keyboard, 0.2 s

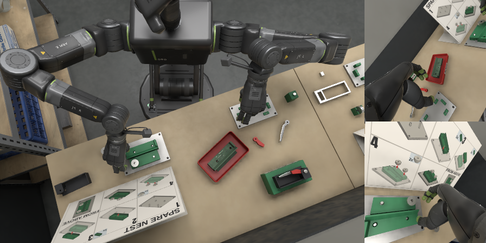R -214 934 82, 0 100 0, -23 0 -97, 45, tips 15 17 125, 24 76 125, 6 77 125, -10 40 66, -22 40 59. L 204 817 241, 0 100 0, 9 0 100, 52, tips 15 -13 124, 23 -80 125, 6 -81 125, -10 -41 66, -21 -39 59. Base. Camera 1009, 0 97 23, 100 0 0

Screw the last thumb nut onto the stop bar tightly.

R> a4 r1 w1 q8 L> x1
